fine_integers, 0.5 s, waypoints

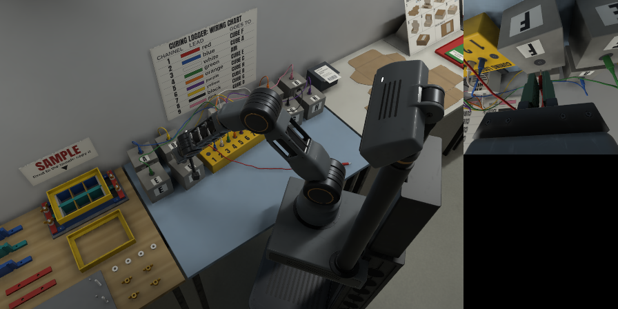R 587 -63 155, 39 -31 -87, 60 80 -1, 10. Base. Camera 79 667 1242, 24 -57 -78, -94 -34 -4
58702,-6337,15460,8318,25092,-2390,1014,0,0,0

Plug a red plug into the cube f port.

58682,-6338,14984,8314,25095,-2380,0,24,-3,-2
